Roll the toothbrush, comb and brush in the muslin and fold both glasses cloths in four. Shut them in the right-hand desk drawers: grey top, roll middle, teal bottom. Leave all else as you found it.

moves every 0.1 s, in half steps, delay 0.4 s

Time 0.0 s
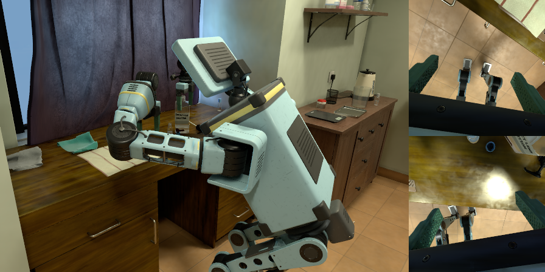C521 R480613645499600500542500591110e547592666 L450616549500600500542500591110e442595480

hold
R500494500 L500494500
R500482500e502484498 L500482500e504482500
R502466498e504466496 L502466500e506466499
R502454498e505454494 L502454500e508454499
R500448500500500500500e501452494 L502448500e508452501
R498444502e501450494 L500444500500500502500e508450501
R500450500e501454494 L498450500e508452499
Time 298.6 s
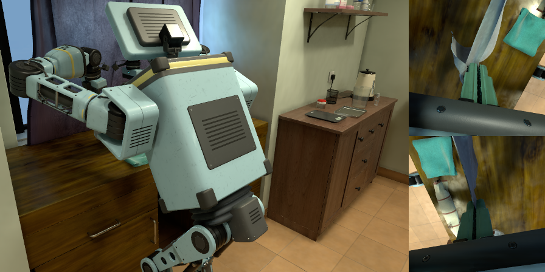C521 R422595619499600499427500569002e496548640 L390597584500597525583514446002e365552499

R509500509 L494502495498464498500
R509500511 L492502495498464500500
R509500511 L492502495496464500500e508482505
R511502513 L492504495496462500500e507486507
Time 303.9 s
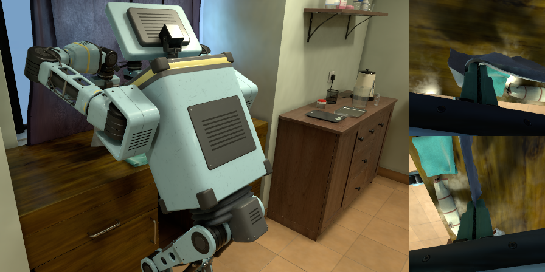C521 R424598618499600500427500569002e497548641 L395600589485598514575502567002e372544510

R502522498 L500524496
R502522500 L500524498
R497518506 L494518503
R491514513 L489514509
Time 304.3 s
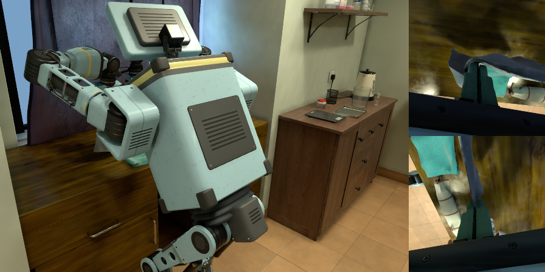C521 R425603617499600500427500569002e498549641 L397605588485598514574502567002e371546511

R487512515 L485514511e501504506
R485512515 L483516513e501504506
R480514520502500502500 L478514518e501508508
R474514526504500502500 L474516524e501514512
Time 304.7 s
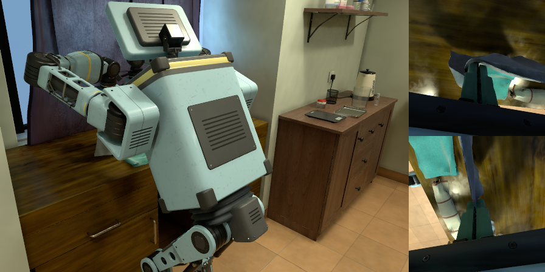C521 R424607618499600500427500569002e497552642 L396609588485598514575502567002e371548511

R471514530504500502500 L469516527e503512514
R469516533504500504500 L467516529
R469522533506500505500 L465520531502500502500
R467526533506500505500 L463528531504500504500
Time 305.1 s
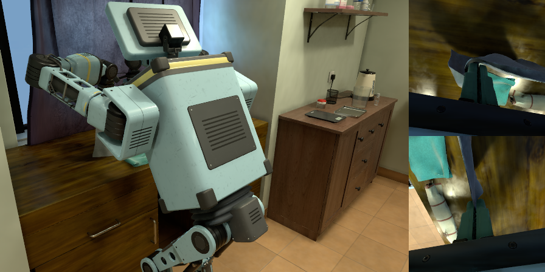C521 R419610622498600501427498569002e495554641 L392613593485598514575502567002e371550513

R465526533505500507500 L463530529504500504500
R465530533505498507500 L465530531504500504500
R467532531505500507500e479512492 L467532531504500504500
R471536532506500505500 L467534531504500504500
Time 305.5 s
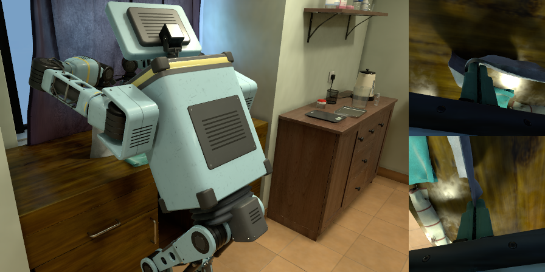C521 R412615629495600504428494569002e491557640 L385617599484597515575502567002e372554517

R471536532507500507500 L467534529504500504500
R473536532507500507500 L467536529504500504500
R473540532505500507500 L467540527504500504500e508520523
R471542532507500507500 L468544525503500506500
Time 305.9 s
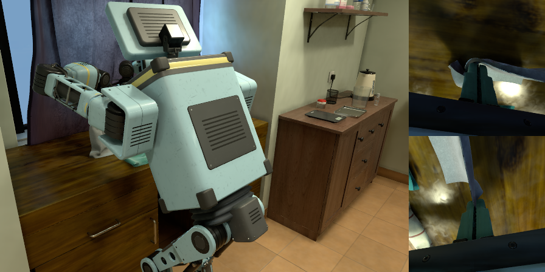C521 R406621635492599507428490568002e487561639 L379623605482597517575502566002e372559521

R471544530507500507500 L468544523505498507500
R471542528507500507500 L468546521505498507500
R476544526507500507500 L470548519505500507500
R478544526507500507500 L472546520503500506500
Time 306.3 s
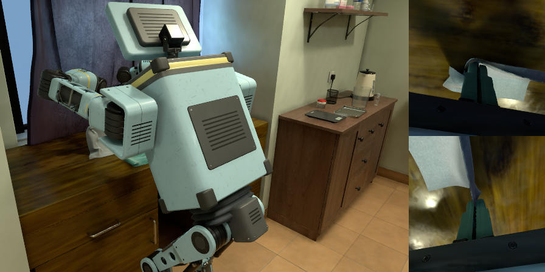C521 R400629641488599511428484568002e483566638 L372632611479596520575502566002e374564525

R478544524507500507500e485524491 L472544520503500506500
R480542524506500505500e483518486 L474542520505500507500
R486526517e491516491 L483528513
R495510508502500502500e496504498
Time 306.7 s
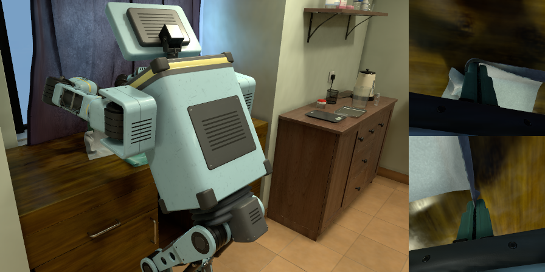C521 R394639646483597515429477567002e480572636 L367641616476594523575503567002e375571528

Re502500502
hold
hold
hold
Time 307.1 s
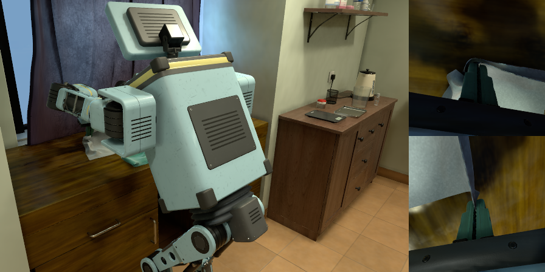C521 R391645649481597517429475566002e477576634 L364647619474593526575503566002e377575530

hold
R504498500 L500500496495512506500
R506498499502502500500 L503500494491524509500
R506498499 L503498494489530511500
R506498497502500502500 L505496494489532511500
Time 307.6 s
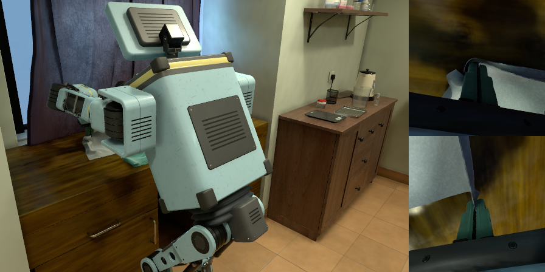C521 R391645649480597517429474566002e477575634 L364647619473593526575503566002e377575530

R508500495 L505498494491534509500e498488500
R508500495 L505498494491532509500
R506500497502500500500 L505498494491532511500
R504500496 L505500494489532511500
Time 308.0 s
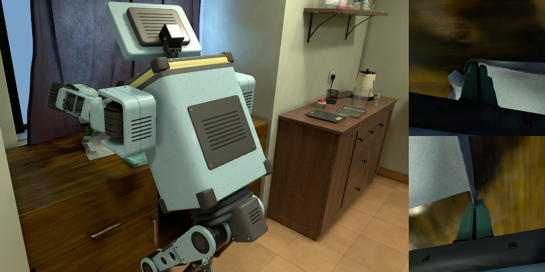C521 R392644648480596518430473566002e478575635 L364647618472593525585511552002e377574530

R505500494502500502500 L507500495489532509500
R507500493 L507498495491532509500
R507500493 L507498495491532509500
R505500494 L507498495491532509500
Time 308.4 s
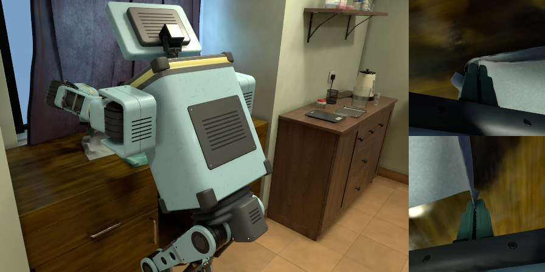C521 R394644647479596519430472566002e480574636 L365646617471592526593521529002e376572529

R504500496502500502500 L507498495491532511500
R504500496 L507498495489532511500
R505500494 L508498495489532509500e502488502
R505500494 L507498495491532509500
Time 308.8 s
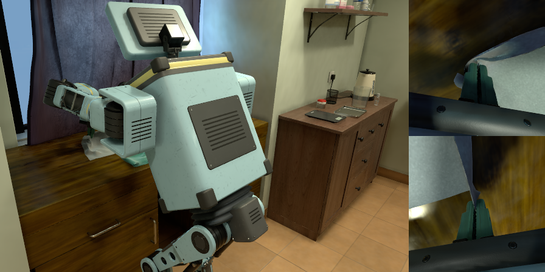C521 R395645645479596519430471566002e481574637 L367646615471592526595530501002e375571528

R505500494 L507498495491532509500
R505500492502500502500 L505500494491532509500
R507500495 L504498496491532509500
R507500495 L504498496491530509500
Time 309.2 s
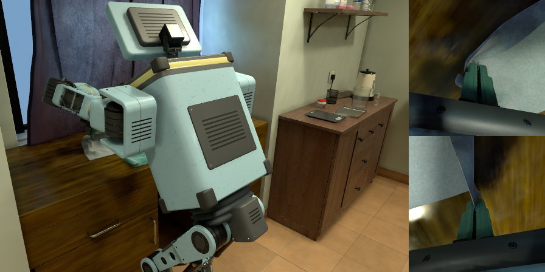C521 R396645645478595520431470566002e483573638 L368646614470592527590536476002e375569527

L502500496493518505500
L500500498498506502500
hold
hold
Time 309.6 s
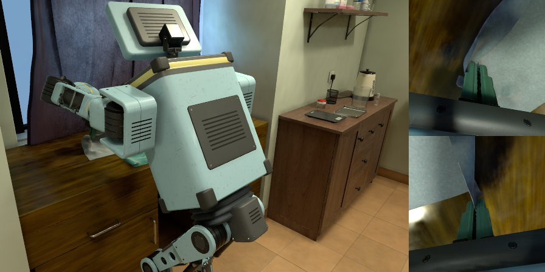C521 R397645643477595521431469565002e484573639 L370645613470591528579540453002e375568526

R509502489504500504500 L508500495504500504500
R518504479507500507500 L515500487507500509500e495484490
R524504478509500509500 L518500483507500509500e495484490
R522504478509500509500 L516500481507500509500e495486490
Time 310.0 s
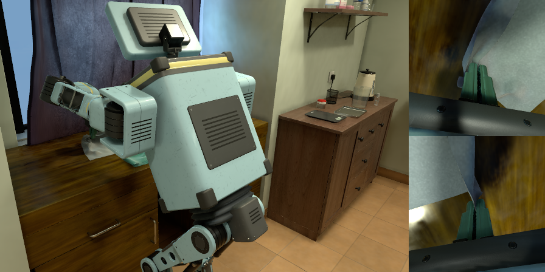C521 R397645643477595521431469565002e484573639 L370645613470591528578540451002e374568526

R520506482507500509500 L518504483507500507500e495488490
R520510482507500507500 L518512481505500507500
R520510484507500507500 L520510482505500507500
R520508484507500509500e512494505 L520504482507500507500
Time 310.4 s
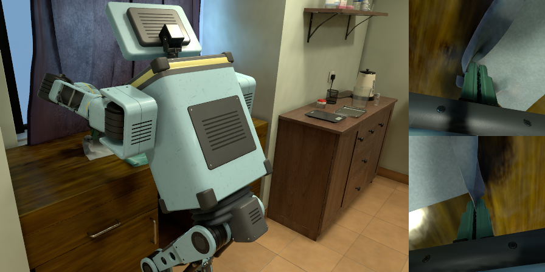C521 R402645638471592527433460563002e489571641 L373645609464587533574548454002e373565524

R520512484507500509500 L520510480505500507500
R518508483507500509500 L520512482505500507500
R518512483507500507500 L518512483505500507500
R515512485507500507500 L517510485507500507500
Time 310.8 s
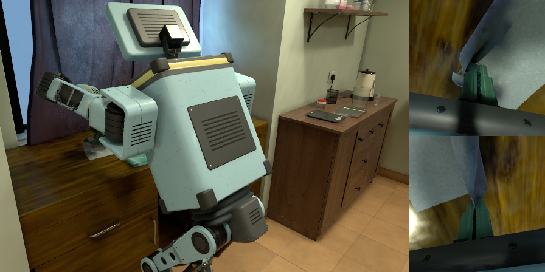C521 R406647635466589531436454561002e492571643 L377647606461584537572553456002e372564522

R518514483505500507500 L516512483507500507500
R518514483505500507500 L516514481505500507500
R518514483507500507500 L518514483505500508500
R516512483507500507500 L517512485505500507500
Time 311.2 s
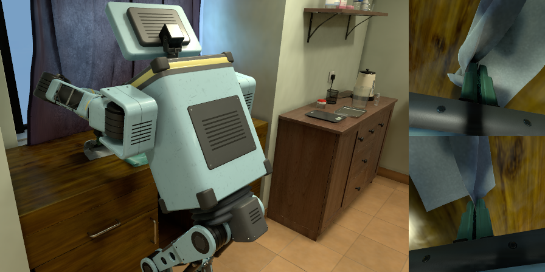C521 R410650631461584536439446558002e494572644 L381650602456580541569559459002e372566522

R511508491 L511508491504500504500
hold
R500500500
hold
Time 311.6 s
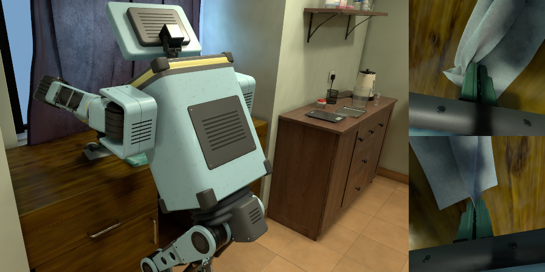C521 R414653628457581540441441555002e495575645 L385652598453576544566564461002e372569522

hold
R505504494504500504500 L503504492502502504500
R511510489505500507500 L503508486501506506500
R515514487507500507500 L504510480501506508500
R513514487507500507500 L504508480499506508500
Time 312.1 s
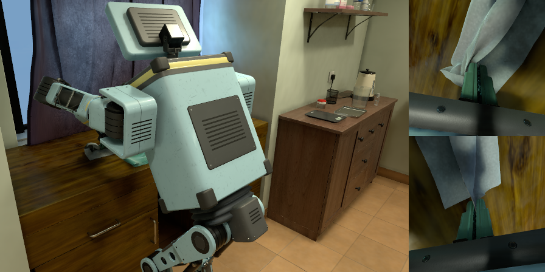C521 R414653628457580540442441555002e495575645 L385653598452575545566565461002e372569522

R511514487507500507500 L504508482499506508500
R511512487505500507500 L503508484501504508500
R507506493504500504500 L503506490
L502502496500502502500
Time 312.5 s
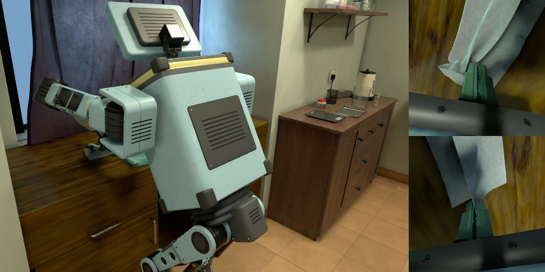C521 R416655625453577544444436553002e495578645 L386655594450573547561568459002e371570521

R500500500 L500500500
hold
L498500500500500500514
L500500500500500500512
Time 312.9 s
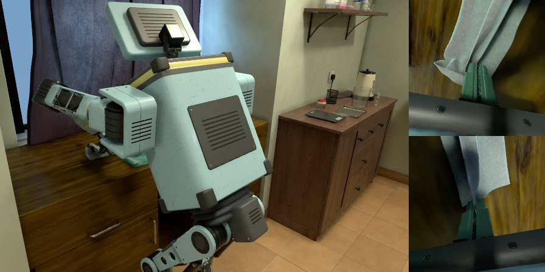C521 R418657623451574546446433551002e495581645 L386656592449571549557570458002e371571521

L500500500
hold
hold
hold
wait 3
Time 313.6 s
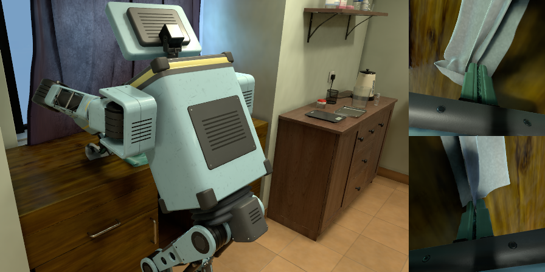C521 R418657623451574546446433551002e495581645 L386656592449571549557570458004e371571521

hold
hold
hold
hold
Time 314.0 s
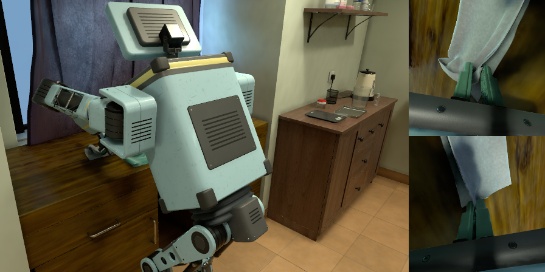C521 R418657623451574546446433551002e495581645 L386656592449571549557570458014e371571521

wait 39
L504494496
L511486491
L513482489
L511482489
L511484489
L511484489498498500500
L507478489491498491500
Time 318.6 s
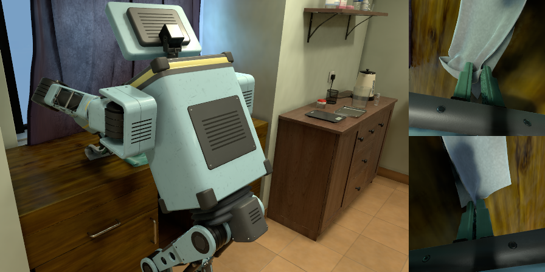C521 R418657623451574546446433551002e495581645 L388653590449571549557570458014e370570520

L505468488483500482500
L501462488478500478500
L503462490478500476500
L503462492478500476500
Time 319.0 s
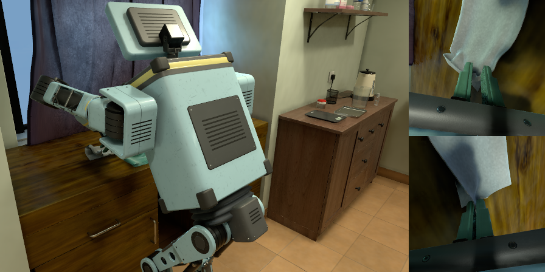C521 R418657623451574546446433551002e495581645 L390649588450573546559568456014e370566519

L503464490480500478500
L501476494487500487500
hold
L500500500
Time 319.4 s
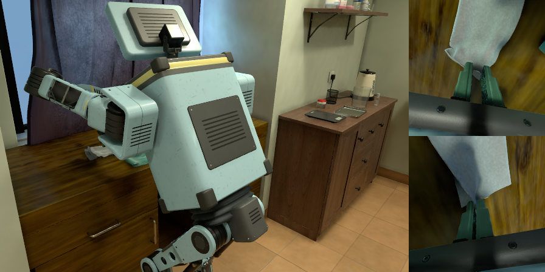C521 R418657623451574546446433551002e495581645 L391641586464587534569549447014e369558513

hold
L498502502500500498528
L491512511491502491500
L482524522483504484500
